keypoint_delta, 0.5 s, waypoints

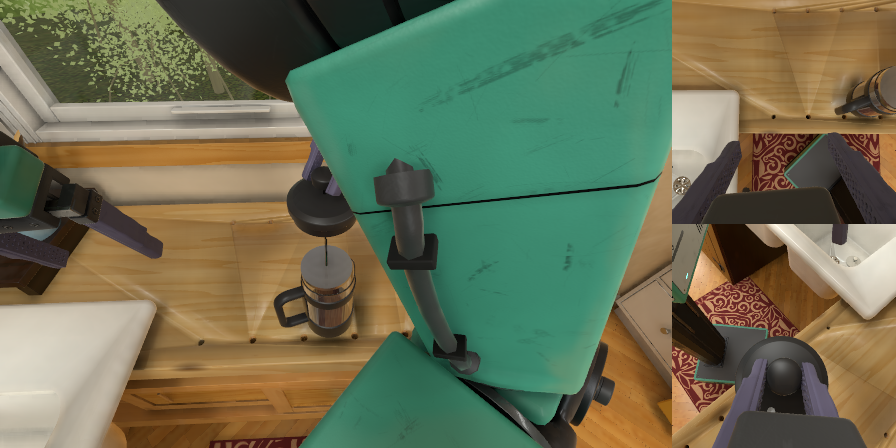R -15 218 276, -39 82 -42, -74 -1 68, 30. L -230 229 172, -4 94 34, 99 0 13, 80. Camera 598, 0 74 68, 100 0 0

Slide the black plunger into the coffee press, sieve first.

R500608502479501519524502479 L500500500
